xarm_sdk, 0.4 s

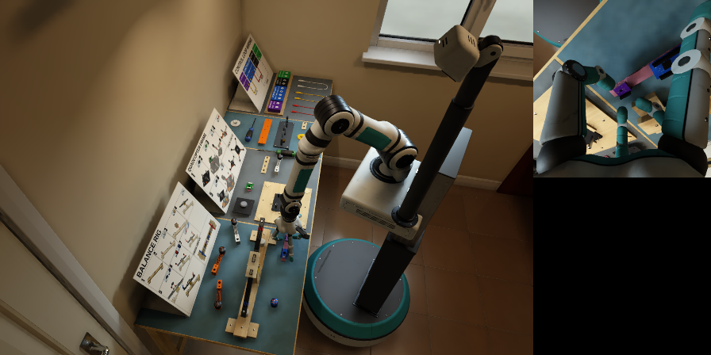R 328 290 24, 0 0 -100, 94 34 0, 43, tips 0 -29 133, 110 -35 132, 17 24 132, -17 24 133, -111 -36 131. Base. Camera -18 1058 1378, 33 -56 -76, -86 -52 1
arm.set_servo_cartesian([327.9, 290.5, 24.0, -179.8, 0.1, 109.6])
arm.set_gripper_position(229)
arm.move_thumb(0.0, -29.0, 132.9)
arm.move_index(109.7, -35.3, 132.2)
arm.move_middle(17.3, 23.9, 132.4)
arm.move_ring(-17.1, 23.8, 132.6)
arm.move_little(-111.5, -36.0, 130.5)
base.move(0.0, 0.0, 0.0)

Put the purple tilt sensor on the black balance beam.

arm.set_servo_cartesian([328.4, 289.1, 10.6, -179.9, 0.0, 109.6])
arm.set_gripper_position(227)
arm.move_index(113.8, -36.5, 128.0)
arm.move_middle(16.8, 23.7, 132.6)
arm.move_ring(-17.2, 23.6, 132.8)
arm.move_little(-112.5, -36.4, 129.6)
